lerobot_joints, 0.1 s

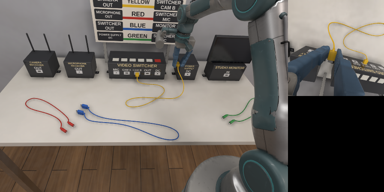R joints -30 36 84 2 59 10, 561 321 154, 0 3 -100, -34 94 3, 19. Torso joints 123. Base. Camera -233 268 637, 71 19 -68, 30 -95 5
{"j1.pos": -30.4, "j2.pos": 35.6, "j3.pos": 84.1, "j4.pos": 2.1, "j5.pos": 59.3, "j6.pos": 9.6, "grip.pos": 22, "t1.pos": 122.7, "forward.pos": 0.0, "left.pos": 0.0, "turn_left.pos": 0.0}

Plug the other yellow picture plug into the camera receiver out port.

{"j1.pos": -33.7, "j2.pos": 34.9, "j3.pos": 85.7, "j4.pos": 2.3, "j5.pos": 58.6, "j6.pos": 12.6, "grip.pos": 0, "t1.pos": 122.7, "forward.pos": -0.1, "left.pos": 0.0, "turn_left.pos": 0.0}
